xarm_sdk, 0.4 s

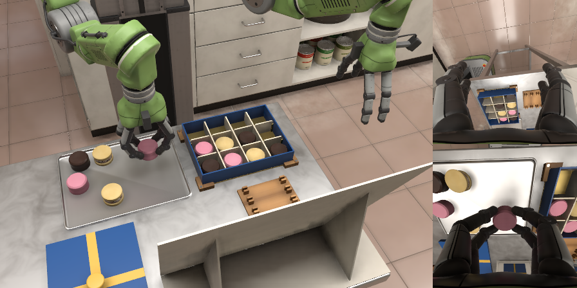R 411 -72 965, 0 -1 -100, -5 100 -1, 22, tips 19 -19 145, 18 19 145, -18 20 145, -18 -20 145. L 447 400 1035, 0 0 -100, 99 -13 0, 126, tips 19 73 147, 18 -74 146, -18 -74 146, -18 74 146. Base. Camera 1014 -100 1630, -64 19 -75, 28 96 1
right.set_servo_cartesian([410.6, -71.6, 964.5, -179.4, -0.1, -177.1])
right.set_gripper_position(147)
right.move_thumb(19.4, -18.9, 145.5)
right.move_index(18.4, 18.9, 145.2)
right.move_middle(-18.4, 19.7, 145.5)
right.move_ring(-18.4, -19.9, 145.5)
left.set_servo_cartesian([447.5, 400.3, 1034.7, -179.9, -0.2, 82.8])
left.set_gripper_position(850)
left.move_thumb(18.7, 73.5, 146.7)
left.move_index(18.4, -73.9, 146.4)
left.move_middle(-18.4, -74.3, 146.3)
left.move_ring(-18.4, 74.2, 146.3)
base.move(0.0, 0.0, 0.0)

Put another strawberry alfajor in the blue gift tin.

right.set_servo_cartesian([405.4, 29.5, 963.0, -179.9, -0.1, -177.6])
right.set_gripper_position(47)
right.move_thumb(18.5, -5.4, 139.9)
right.move_index(18.4, 0.2, 137.4)
right.move_middle(-18.4, -1.4, 136.9)
right.move_ring(-18.4, 0.6, 137.4)
left.set_servo_cartesian([447.4, 400.5, 1034.6, -179.9, -0.1, 82.8])
left.move_index(18.4, -73.6, 146.4)
left.move_middle(-18.4, -74.5, 146.2)
left.move_ring(-18.4, 74.3, 146.1)
base.move(-0.1, 0.0, 0.0)
